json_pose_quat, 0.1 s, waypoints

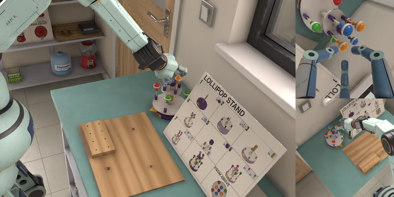R 652 -62 223, 65 34 -67, 62 26 74, 34, tips 0 -25 147, 21 13 146, -22 12 146. Base. Camera 114 -968 911, 34 71 -61, 92 -38 6
{"arm": {"position": [0.652, -0.062, 0.223], "rotation": [0.199, 0.495, 0.769, 0.351], "gripper": 0.034, "thumb": [0.000, -0.025, 0.147], "index": [0.021, 0.013, 0.146], "middle": [-0.022, 0.012, 0.146]}, "base": [0.000, 0.000, 0.000]}

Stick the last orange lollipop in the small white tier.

{"arm": {"position": [0.580, -0.063, 0.301], "rotation": [0.198, 0.495, 0.770, 0.351], "index": [0.022, 0.013, 0.146], "middle": [-0.021, 0.012, 0.146]}}
